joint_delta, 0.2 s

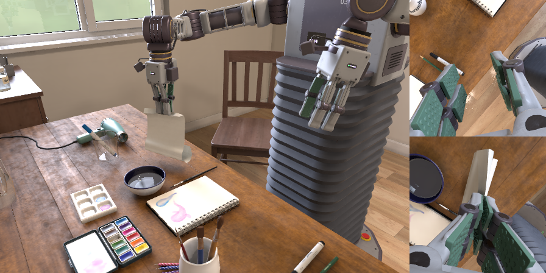R joints 73 47 -72 97 -101 96 -64, 591 -223 204, 0 0 -100, -93 -36 0, 2. L joints 86 71 -78 130 -92 83 -156, 472 222 289, 21 -15 -97, -57 -82 0, 45. Torso joints 355. Camera 1019 552 535, -54 -72 -44, -80 61 -2

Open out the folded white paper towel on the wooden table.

R532487511503522538451498
